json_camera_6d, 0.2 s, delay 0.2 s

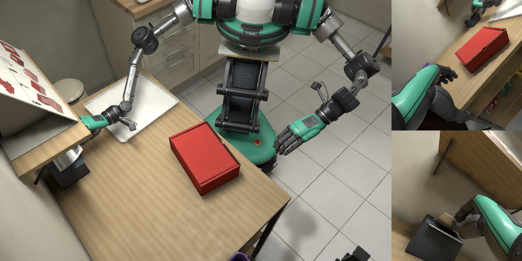R -432 52 1047, -61 79 5, -38 -24 -89, 0, tips 14 44 122, 18 53 125, 4 54 124, -12 50 120, -28 52 109. L 317 43 976, -17 66 74, 91 -18 37, 83, tips 15 2 124, 21 -96 125, 4 -96 126, -12 -96 122, -28 -96 107. Base. Camera 1785, -3 -60 -80
{"right": {"position": [-0.432, 0.052, 1.047], "rotation": [0.694, 0.564, -0.449, -0.380, -0.242, -0.892], "gripper": 0.000, "thumb": [0.014, 0.044, 0.122], "index": [0.018, 0.053, 0.125], "middle": [0.004, 0.054, 0.124], "ring": [-0.012, 0.050, 0.120], "little": [-0.028, 0.052, 0.109]}, "left": {"position": [0.317, 0.043, 0.976], "rotation": [-0.371, -0.734, 0.569, 0.914, -0.178, 0.365], "gripper": 0.083, "thumb": [0.015, 0.002, 0.124], "index": [0.021, -0.096, 0.125], "middle": [0.004, -0.096, 0.126], "ring": [-0.012, -0.096, 0.122], "little": [-0.028, -0.096, 0.107]}, "base": [0.000, 0.000, 0.000]}

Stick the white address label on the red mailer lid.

{"right": {"position": [-0.443, 0.038, 1.012], "rotation": [0.694, 0.563, -0.449, -0.380, -0.242, -0.893], "gripper": 0.000, "thumb": [0.019, 0.067, 0.111], "index": [0.019, 0.037, 0.118], "middle": [0.005, 0.047, 0.120], "ring": [-0.012, 0.050, 0.120], "little": [-0.028, 0.051, 0.109]}, "left": {"position": [0.317, 0.043, 0.976], "rotation": [-0.371, -0.733, 0.570, 0.914, -0.178, 0.365], "gripper": 0.083, "thumb": [0.015, 0.003, 0.124], "index": [0.022, -0.095, 0.125], "middle": [0.004, -0.096, 0.126], "ring": [-0.012, -0.097, 0.122], "little": [-0.028, -0.097, 0.106]}, "base": [0.000, 0.000, 0.000]}
